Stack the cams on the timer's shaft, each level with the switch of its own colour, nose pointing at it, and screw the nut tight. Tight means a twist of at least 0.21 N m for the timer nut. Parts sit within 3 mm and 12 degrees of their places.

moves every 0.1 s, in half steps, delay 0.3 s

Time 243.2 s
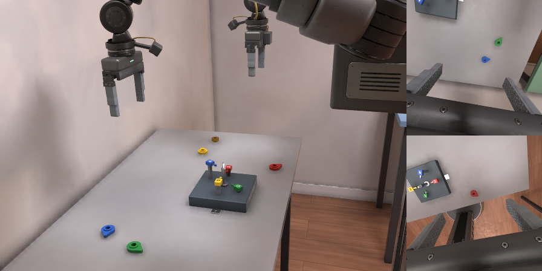C522 R532573564500600500535500594110e558495618 L444573484500600500465500406110e475488432

hold
R500504500 L500504500
R500514500e500514500 L500514500e500514500
R500530500e500530500 L500530500e500530500
R500544500e500544500 L500544500e500544500
R500554500e498552501 L500554500e497552499
R500554500e498552501 L500554500e497552499
R500548500e498548501 L500550500e499548498
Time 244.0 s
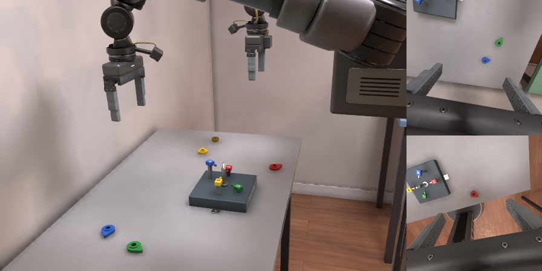C522 R532577564500600500535500594110e558498618 L444577484500600500465500406110e475491432

R502544499e500544500 L500544500e500544500
R502542499e500544500 L502542499e500542500
R502544499e500544500 L502542499e500542500
R500542500e500542500 L500542500e500542500
R500540500e502540499 L500540500e500540500
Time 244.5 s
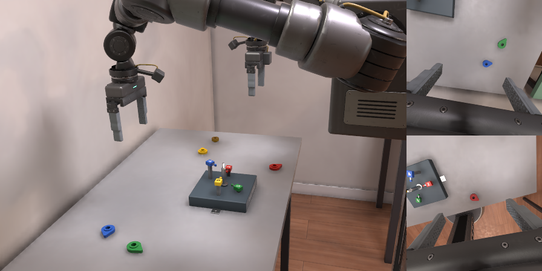C522 R532589564500600500535500594110e558510618 L444590484500600500465500406110e474503432

R500540500e502540499 L500540500e500542500
R500542500e500544500 L500542500e500544500
R500538500e502540499 L500538500e500540500
R500528500e504532500 L500528500e504532500
hold
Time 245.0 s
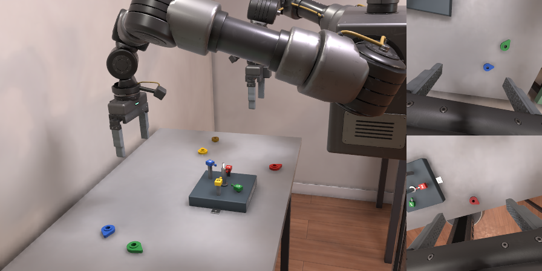C522 R532600564500600500535500594110e558521618 L444600484500600500465500406110e474513432

hold
hold
hold
hold
hold
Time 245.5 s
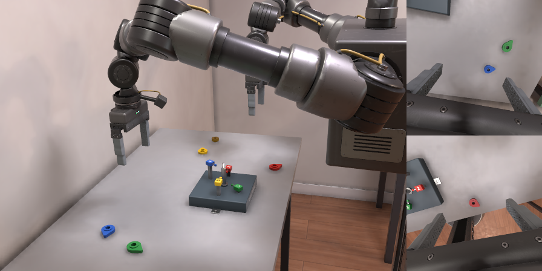C522 R532604564500600500535500594110e558527618 L444604484500600500465500406110e475519432

B500500494
B500500479
B500500461
L503500505 B500500449
R504502507 B500500450
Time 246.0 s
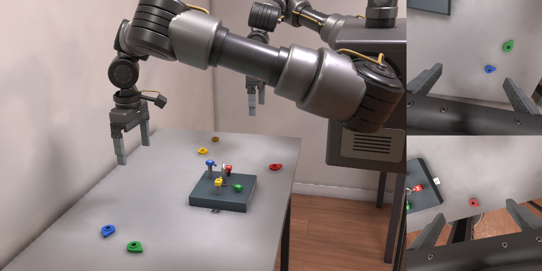C522 R533605565500600500536500593110e559527618 L444605485500600500464500407110e475519433

R504500502 B500500460
B500500479
R497498492 L497500492
R494498495
R496500498 L498500497
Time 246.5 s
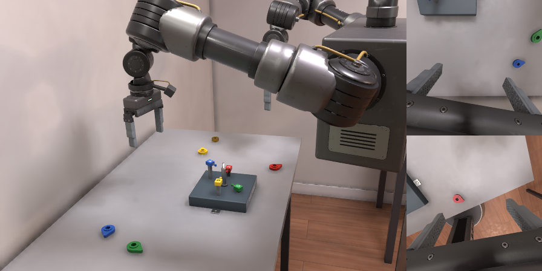C522 R549605576500600500551500586110e583527623 L449605512500600500450500414110e470520454

hold
hold
hold
hold
L496510475500522500495
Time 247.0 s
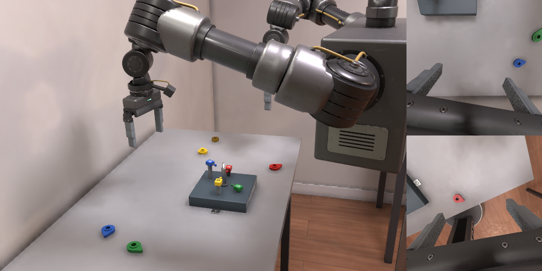C522 R548605575500600500551500586110e584527623 L448605511500600500450500414110e470519455

L495518454500546500487
L494526429500576500500
L494530419500594500484e487492430
L492532416500606500500e489494428
L494532422500608500493e486510431
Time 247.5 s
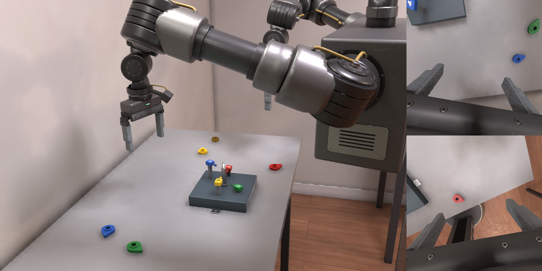C522 R548605575500600500551500586110e584527623 L448607505500600500433500426099e468520451

L493530428500610500500e486516435
L496530431499610498494e488522437
L495530434500610500500e491520442
L494532435500610500494e490528440
L495532436498608501500e494526445
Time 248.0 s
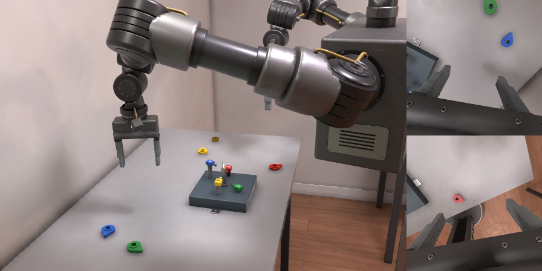C522 R548605575500600500551500586110e584527623 L446615486500600500400500507077e465520433

L495534436498608501494e494534445
L494538439500610500500e498528447
L494542439500610500494e498534447
L494548439500610500500e499536448
L494554442500608500500e499546448
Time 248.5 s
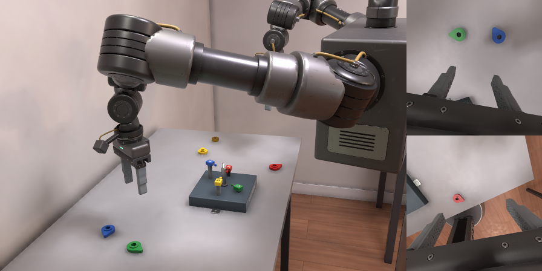C522 R548605575500600500551500586110e584527623 L445623470500600500446500584065e463527419

L495566446500604500500e499550458
L496572455500596500500e499554466
L498562471500574500500e498548481
L499548486500552500500
L499524496501526502500
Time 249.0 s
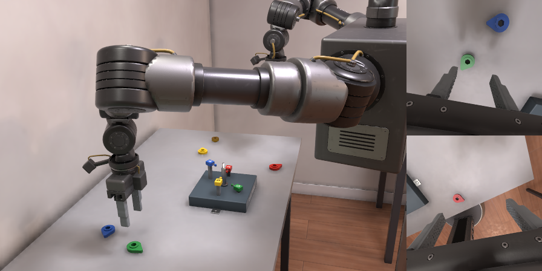C522 R548605575500600500551500586110e584527623 L444637456500600500534500594059e463537407

L500510500
hold
hold
hold
L500518500500500500493
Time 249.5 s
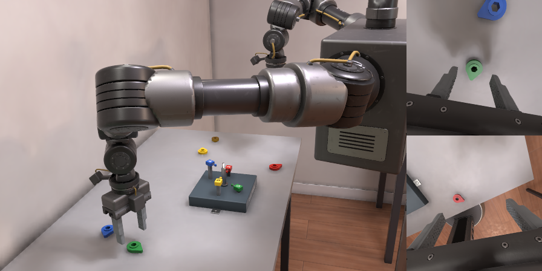C522 R548605575500600500551500586110e584527623 L444645453500600500562500579059e463544404

L500538500500502500487
L502548499
L500542500
L500526500
hold
hold
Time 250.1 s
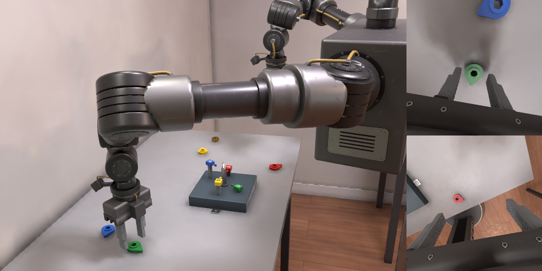C522 R548605575500600500551500586110e584527623 L444651453500600500562500578046e462548405

L500498500500500500460
L500500500500500500460
L500500500500500500460
L500500500500500500490
L500500500500500500490
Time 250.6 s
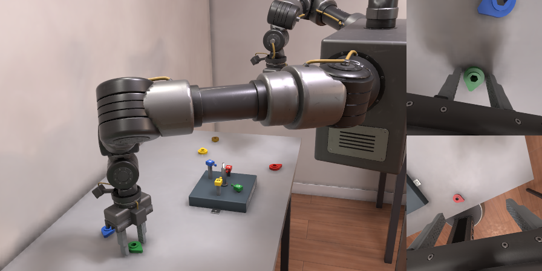C522 R548605575500600500551500586110e584527623 L444654453500600500562500578045e462550406

L500500500500500500490
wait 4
L503476500
L505448504
L517416520500502500500
L536402535500504500500e504436512
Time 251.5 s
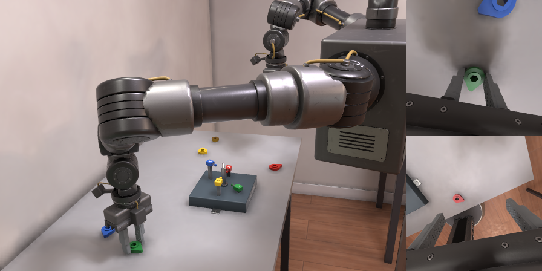C522 R548605575500600500551500586110e584527623 L444654453500600500562500578034e462550406

L555406556498506501500e500438527
L570420573497506500500e497448550
L582442586499506498500e496462571
L588454591499506498500e496466581
L591466594499506498500e497474592
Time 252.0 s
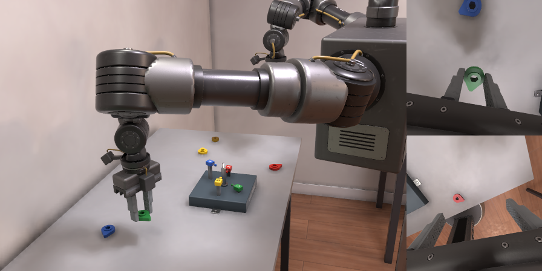C522 R549605575500600500551500586110e584527623 L451633461499600501564500577034e463538406

L591474594502506499500e504480605
L595482596502506499500e508482611
L595486596502506499500
L593490598499506498500
L592494596499506498500
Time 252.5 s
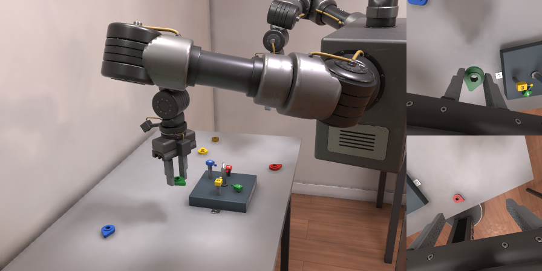C522 R548605575500600500551500586110e584527623 L473624484499600500568500573034e462530427

L586498588500506500500
L576500578e535498596
L559500558e530498573
L540498540502502499500e523498548
L521498522
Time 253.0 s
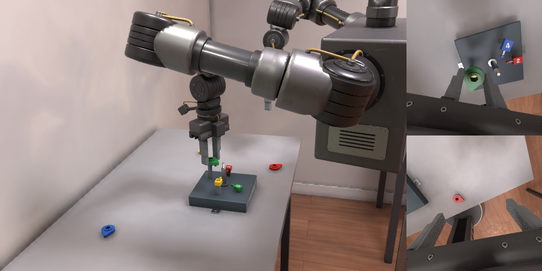C522 R548605575500600500551500586110e583527623 L495622507499600499572501570034e467528456

hold
hold
hold
hold
L499518498
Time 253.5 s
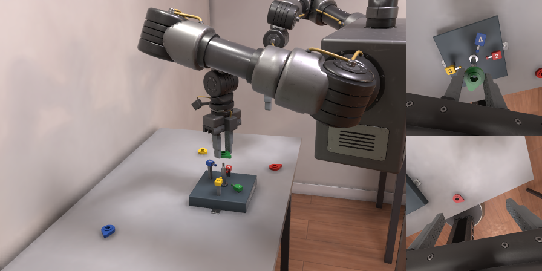C522 R548605575500600500551500586110e584527623 L502622515500600500572500569034e472528468

L499536498
L499544498
L500540500
L500532500
L502528499
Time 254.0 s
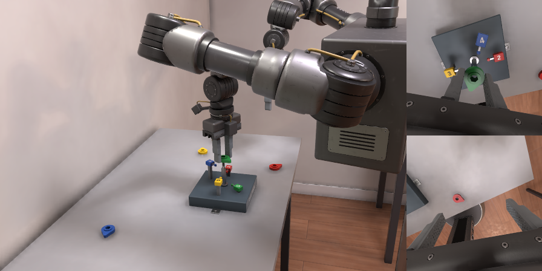C522 R548605575500600500551500586110e584527623 L502626515500600500572500569034e472531468

L500532500
L500542500
L500548500
L500548500
L502538499
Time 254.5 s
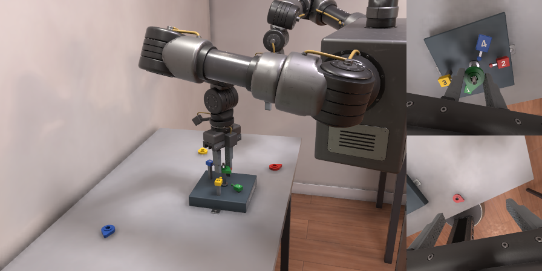C522 R548605575500600500551500586110e584527623 L502635515500600500572500569034e471537470

L500526500
L500512500
hold
hold
L502502499500500500510
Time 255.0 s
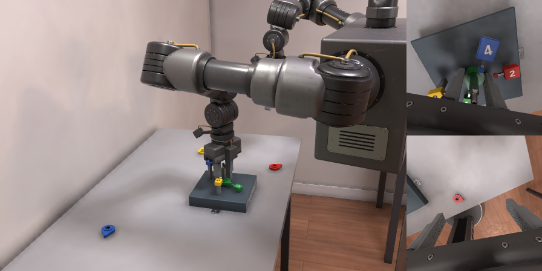C522 R548605575500600500551500586110e584527623 L502644515500600500572500569034e471546471

L502502499500500500509
L500502500
hold
R500502497500504500492 L500496500
R498518484500524500500e483492490 L500472500
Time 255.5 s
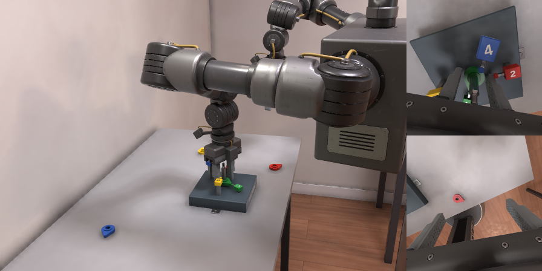C522 R548605575500600500551500586110e584527623 L502644515500600500572500569043e471546471

R496536468500548500482e466480478 L499442498500498500500
R494550455500574500500e450464463 L494404495500492500500e501420482
R493556450500594500492e440476460 L483386488500480500504e499408466
R494556455500604500500e438502464 L446406468500454500500
R496558458500608500491e441528474 L408444447500428500507
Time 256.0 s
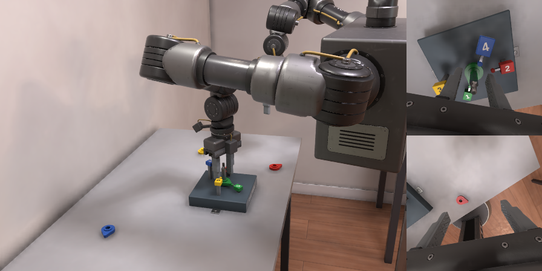C522 R548609571500600500568500573092e580525621 L502637515500600500572500570043e471542471

R494558462498608501500e444540472 L381476432499406498500e468480391
R492558463500608500491 L373488428499394498503e475482396
R495560466500606500500 L376492428500386500500e480492403
R498564471501606502493 L380492430500384500503e482504406
R499570476501606502500 L379494428498382501500
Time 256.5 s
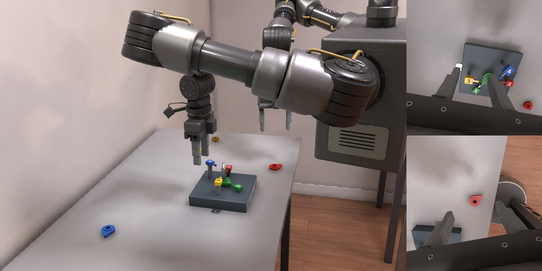C522 R546624561500600500600500494068e565527613 L483621504500600500526500597053e466528453

R497572480500598503500 L379494428498384501503
R498564487498576501500 L377496430498386501500e496506441
R500548493500552500500 L380494430500392500500e500496457
R500524497500526500500 L386492435500408503500e500500470
R502508499 L397492440500424503500e498506481
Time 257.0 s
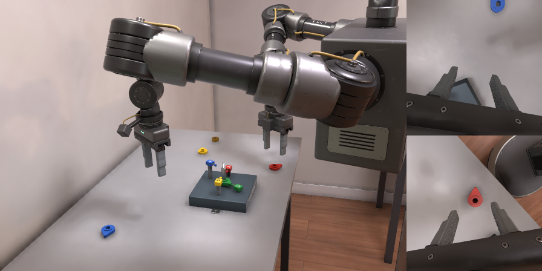C522 R546642554500600500555500417059e554544607 L450619484501600500425501567059e462529428

L421496454500446500500
R500500500500500500500 L444498469500466500500
L472498486498484501500
L491498494
hold
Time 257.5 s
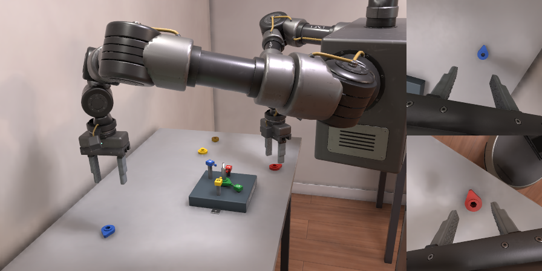C522 R546645554500600500545500411059e553547606 L428618471501600500401501515059e462530424

hold
R500500500
R500510500500500500493
R501528502
R501542502500502500487
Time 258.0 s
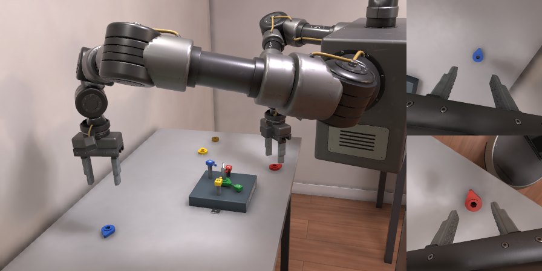C522 R546645554500600500545500411059e553547606 L426617470500600499401500511059e462530424

R500544503
R498534501
R500516500
hold
R502500499
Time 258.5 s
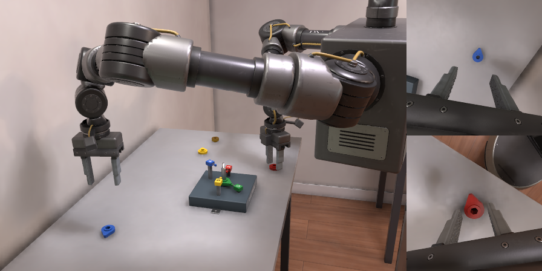C522 R546653554501600500544500410046e553553607 L426617470500600499401500511059e462530424

R502500499500500500460
R500500500500500500460
R500500500500500500460
R500500500500500500490
R501500502500500500490
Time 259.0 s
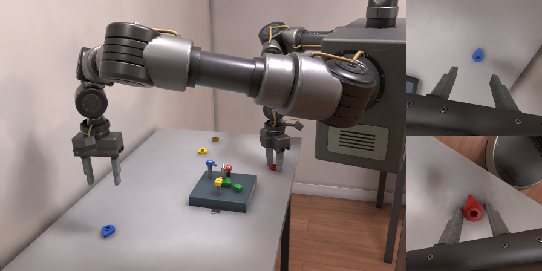C522 R546654554500600500544500410036e553556606 L426617470500600499401500511059e462530424

R501500502500500500490
hold
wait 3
R499474498500498500500
R496444495500492500500
R484410485500480500500e489414486
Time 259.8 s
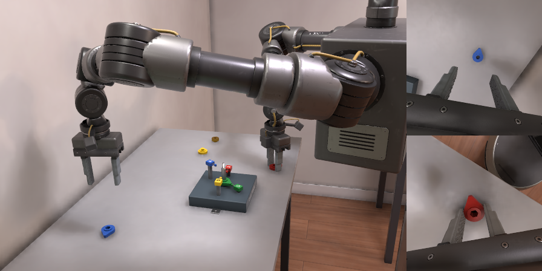C522 R546654554500600500544500410034e553555607 L426617470500600499401500511059e462530424

R468394471500470500500e483396470
R446394451500458500500e470398450
R428414434500452500500e461420434
R411436422500448500500
R404454415500448500500
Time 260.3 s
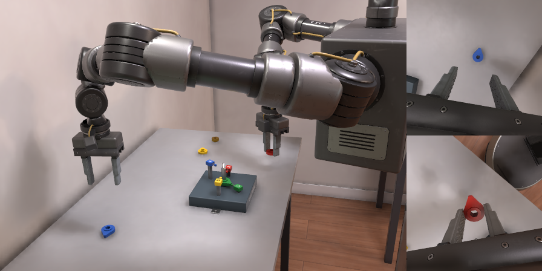C522 R541636550500600500557500418034e551541604 L426617470500600499401500511059e462530424

R397470410500448500500
R397482410500450500500
R408492417498458501500
R416496425498466501500
R435500444500476503500
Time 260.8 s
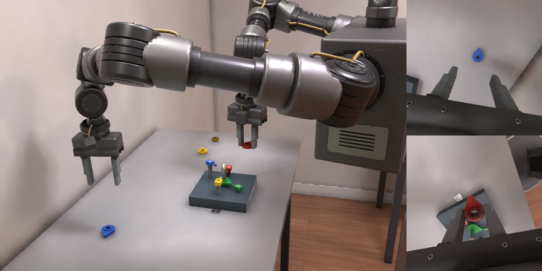C522 R519623530501600500587500451034e540528584 L426617470500600499401500511059e462530424

R454500462500486503500
R476500481
hold
R500500500500500500500
hold
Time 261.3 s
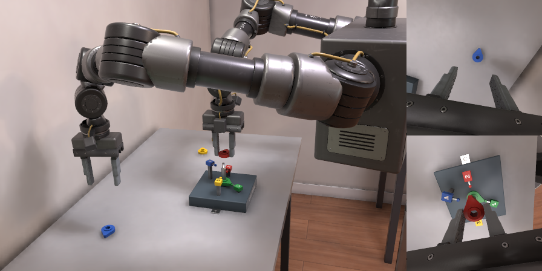C522 R502622515500600500596500472034e532528564 L426618470500600499401500511059e462530424

hold
R500520500
R500538500e494520495
R501546502
R501538502
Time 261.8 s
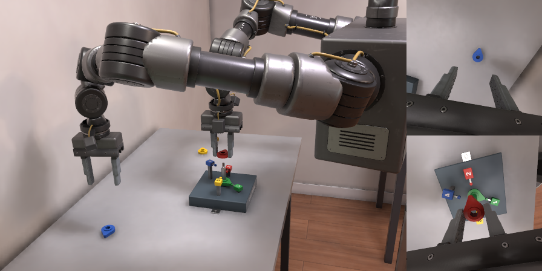C522 R502622515500600500596500472034e531528563 L426617470500600499401500511059e462530424

R502534499
R500530500
R500536500
R501544502
R501542502
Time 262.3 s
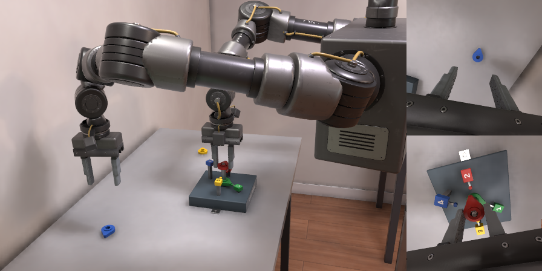C522 R502632514500600500596500472034e530534562 L426617470500600499401500511059e462530424

R501530502
R501514502
hold
hold
hold
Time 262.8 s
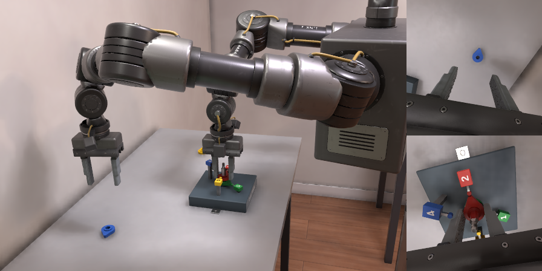C522 R502641514500600500596500472034e528541561 L426617470500600499401500511059e462530424

R501504502500500500510
R501504502500500500509
hold
hold
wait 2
R500484500
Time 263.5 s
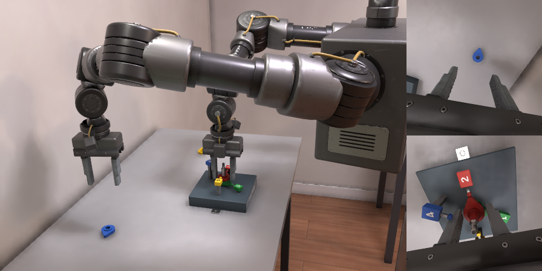C522 R502641515500600500596500472043e528541561 L426617470500600499401500511059e462530424

R500460500
R498430507500508500500
R496402518500522500500
R490408550500548500504
R482442589500574500500
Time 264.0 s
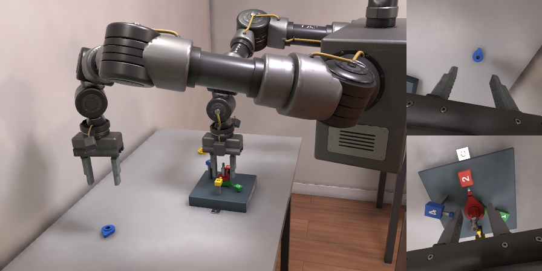C522 R502638515500600500596500472043e529539561 L426617470500600499401500511059e462530424

R474478619499596498506
R471496632499610498500e531502574
R474502625502612499503e530500563
R475500616503612500500e528502554
R476500611501614502500e526512551
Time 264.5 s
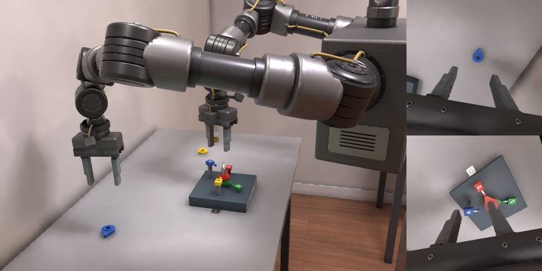C522 R498621530500600500572500431049e535530574 L426617470500600500401500511059e462530424

R477504610500612500500e523506540
R477512612500614500504e520514537
R476520611500612500500
R476534611500614500503
R474548609502614499500
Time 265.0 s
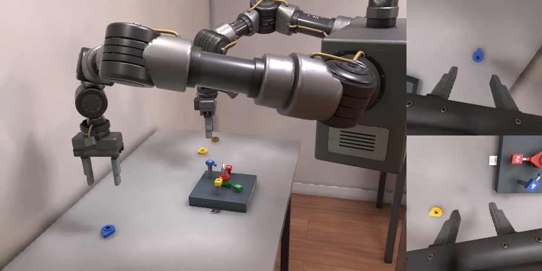C522 R492622559500600500484500401052e541531588 L426617470500600500401500511059e462530424

R479566596503604500500
R484582572503588500500
R491582544501568502500
R494568519501546502500
R496542505501526502500
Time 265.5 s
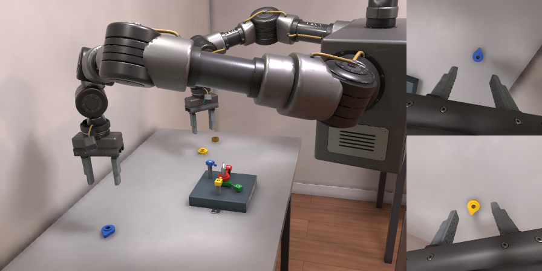C522 R485631586501600499410500457059e543543594 L426617470500600499401500511059e462530424

R500518500
R500504500
R502502499500500500500
R500500500
hold
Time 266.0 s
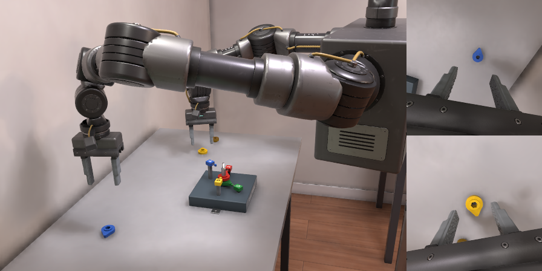C522 R484645592500600500400500493059e541555593 L426617470500600499401500511059e462530424

R500502500500500500493
R500518500
R500536500500500500489
R500544500
R500540500
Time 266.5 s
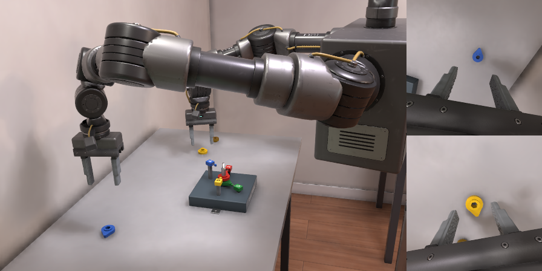C522 R484646592500600500400500493057e541555592 L426617470500600499401500511059e462530424

R500526500
hold
hold
R502498499500502500460
R500498500500502500460
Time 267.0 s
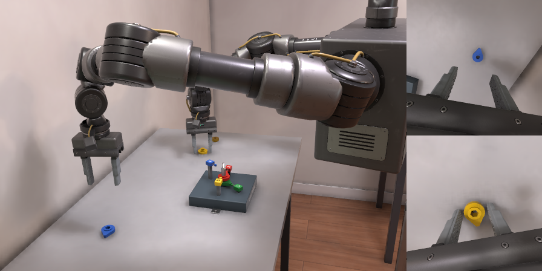C522 R484654592500600500400500493046e540561590 L426618470500600499401500511059e462530424

R500500500500500500460
R500500500500500500462
hold
hold
hold
